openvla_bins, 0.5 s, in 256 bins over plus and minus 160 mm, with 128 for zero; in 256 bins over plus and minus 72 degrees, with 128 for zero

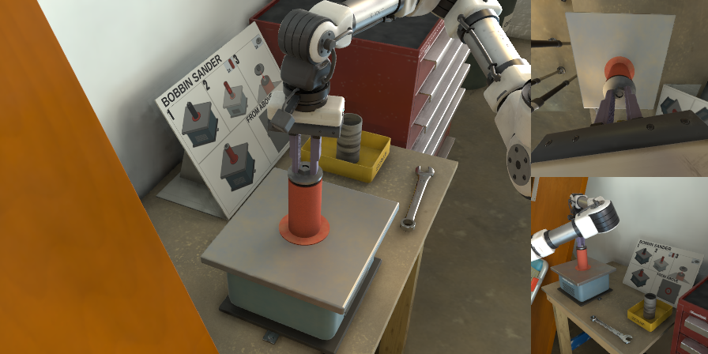R 65 -20 988, 3 79 61, -97 -12 20, 18. Base. Camera 877, -3 -79 -61

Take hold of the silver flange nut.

128 129 128 127 112 115 77 128 128 128
